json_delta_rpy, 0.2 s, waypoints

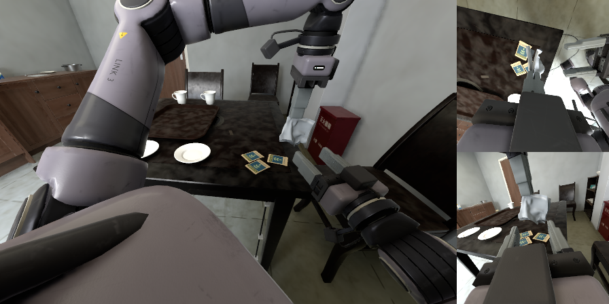R 439 179 878, 42 90 9, 91 -42 0, 60. L 472 259 954, 9 9 -99, -70 -71 -13, 2. Camera 113 70 1081, 52 66 -55, 79 -62 0

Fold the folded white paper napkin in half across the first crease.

{"right": {"position": {"x": -0.1, "y": 0.4, "z": -0.5}}, "left": {"position": {"x": 0.4, "y": 1.4, "z": -3.1}, "rotation": {"roll": -0.7, "pitch": 0.4, "yaw": 17.9}}}
